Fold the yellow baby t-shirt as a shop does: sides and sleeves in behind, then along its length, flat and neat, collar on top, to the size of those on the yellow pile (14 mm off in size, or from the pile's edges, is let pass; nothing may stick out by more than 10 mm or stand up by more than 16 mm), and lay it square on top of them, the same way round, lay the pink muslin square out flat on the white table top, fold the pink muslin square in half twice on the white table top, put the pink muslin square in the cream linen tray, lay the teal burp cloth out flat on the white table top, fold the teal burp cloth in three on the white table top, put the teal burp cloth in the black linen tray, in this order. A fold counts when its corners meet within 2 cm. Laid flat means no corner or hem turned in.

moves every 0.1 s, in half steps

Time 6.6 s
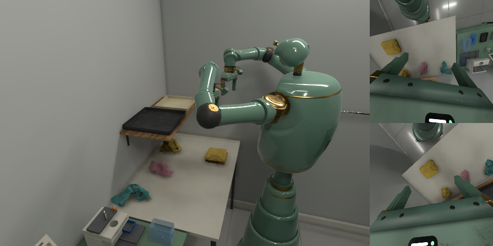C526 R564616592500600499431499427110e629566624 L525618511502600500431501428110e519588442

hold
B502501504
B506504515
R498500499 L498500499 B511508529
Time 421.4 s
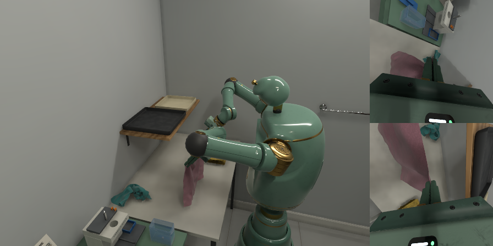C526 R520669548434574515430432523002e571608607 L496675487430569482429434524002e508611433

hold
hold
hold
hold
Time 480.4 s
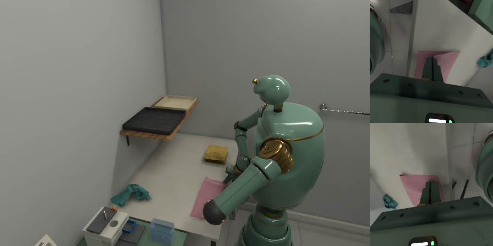C526 R557752545448584518580555477002e591682603 L533751476448584516419446524002e523675412

R508502498 L504500498
hold
R503500499
hold
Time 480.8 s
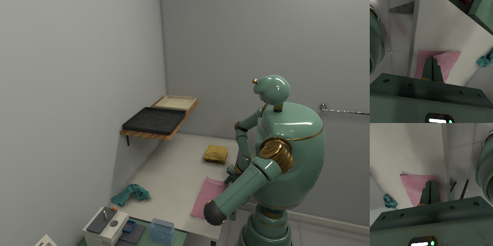C526 R558752544447583519580556478002e592683603 L533751476448584516420446524002e523676412

hold
hold
R497498501500500500506 L498498499502500501506
R496498502500500500510 L496498500502500501510e495494504
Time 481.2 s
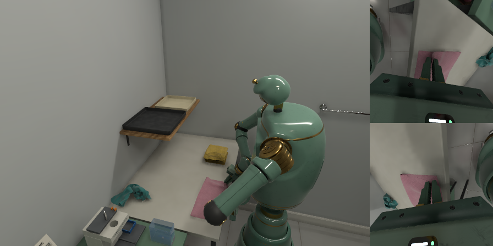C526 R558752544448583519580556478006e592683603 L533751476448584516420445524006e523676412

R494496501 L494496501
R494496501500500500506 L493496503500500500506
R494496501e492494502 L496496502
R497496501 L497496501
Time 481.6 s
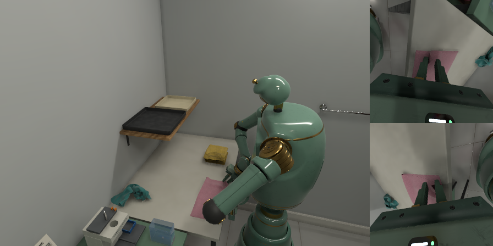C526 R557751545448583519580556477018e591682603 L532751476448584516420445523018e522674413

R501496498498500499500 L503496499498500499500
R507496497498500496500 L508496498498500496500
R515498495497500491500 L515496495497500493500
R518498495497500486500 L519498493497500491500
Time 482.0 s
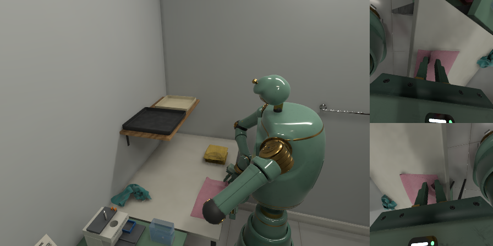C526 R559751544452586517583551476018e591682604 L534750476451586515418448524018e522674412

R518498495496500483500 L523498491496500488500
R519498493495500482500 L523496491497500486500
R518496495494500484500 L519496493497498486500
R514494497494500484500 L514496497495498485500
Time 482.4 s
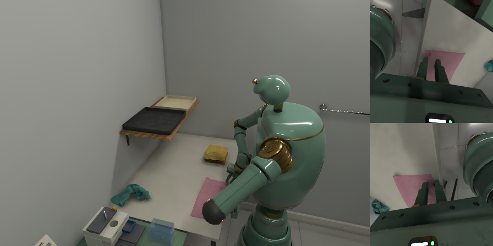C526 R562750543462592513588540475018e590680605 L538749474459591512413458525018e522673411

R508492498495500485500 L508492498494500487500
R504488498495500485500e484482506 L506488499494500487500
R503480499495500485500 L503482499495500485500
R503476499497500486500 L503476499496500483500e481468500
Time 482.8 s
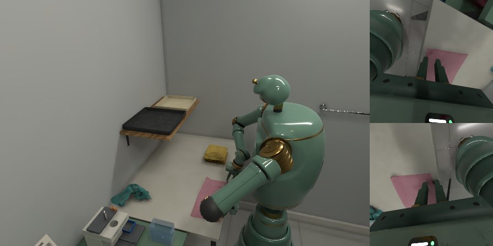C526 R563747543473596510592529474018e588676606 L539746474469595509409468527018e520669411

R503474499496500488500 L503474499495500485500
R503474499496500488500 L503474499495500485500
R503478499497500491500 L503476499496500488500
R501484498497500493500 L501482498497500491500
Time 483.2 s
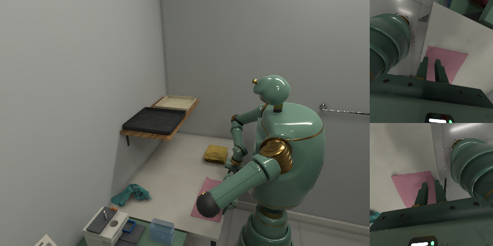C526 R564742542480598507594521473018e586673608 L539741474478597506406478527018e517663411

R503492499 L500490500
R500496500 L502496501
hold
hold
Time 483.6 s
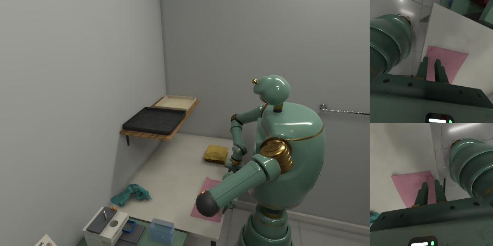C526 R564741542481598507594520473018e586672609 L540740474480598506406479528018e516662411

R494502498500492496500 L496502502498508496500
R488502500500484493500 L492504505495518492500
R481504500499480490500 L488506507494524491500
R478504500500476488494 L487508506492528490494
